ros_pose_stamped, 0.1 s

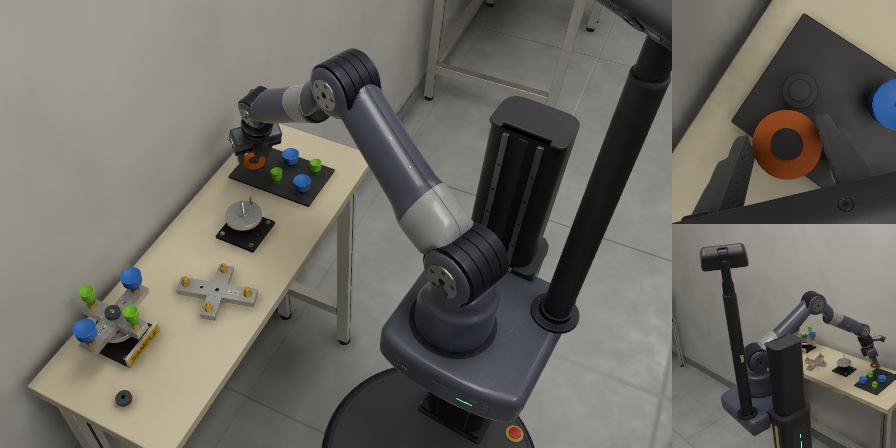R -131 -623 925, -19 -32 -93, -84 54 -1, 52. Base. Camera 801 222 2062, -56 -37 -74, -55 84 0
pose: {position: {x: -0.1314, y: -0.6225, z: 0.9250}, orientation: {x: 0.471, y: -0.862, z: 0.095, w: 0.162}}
gripper: {position: 0.0523}
base: {forward: 0.0000, left: 0.0000, turn_left: 0.000}

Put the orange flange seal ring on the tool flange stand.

pose: {position: {x: -0.0867, y: -0.5977, z: 0.9452}, orientation: {x: 0.460, y: -0.868, z: 0.088, w: 0.163}}
gripper: {position: 0.0455}
base: {forward: 0.0001, left: 0.0000, turn_left: 0.000}
